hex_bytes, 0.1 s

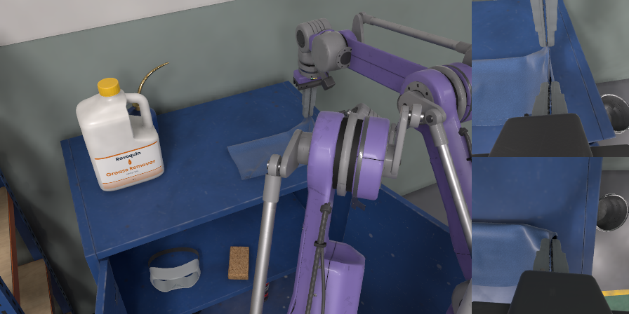R 178 705 998, 3 100 9, 95 -5 29, 3. L 208 704 903, -16 65 74, 95 -10 30, 2. Camera 1680, -2 65 76, 100 3 0

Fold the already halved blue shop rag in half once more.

80073E76F79E8397ECF6A87574B78D789801779FFF
